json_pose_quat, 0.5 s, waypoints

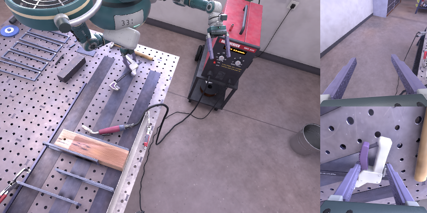R -48 81 36, 19 13 -97, -36 93 5, 56. L 337 377 366, 84 -21 -51, -22 -97 4, 80. Camera 798 -281 1071, -40 32 -86, 46 88 11
{"right": {"position": [-0.048, 0.081, 0.036], "rotation": [0.107, -0.179, 0.977, 0.047], "gripper": 0.056}, "left": {"position": [0.337, 0.377, 0.366], "rotation": [0.073, 0.864, -0.086, 0.491], "gripper": 0.080}}

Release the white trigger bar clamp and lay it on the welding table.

{"right": {"position": [-0.049, 0.080, 0.019], "rotation": [0.103, -0.178, 0.977, 0.054], "gripper": 0.047}}
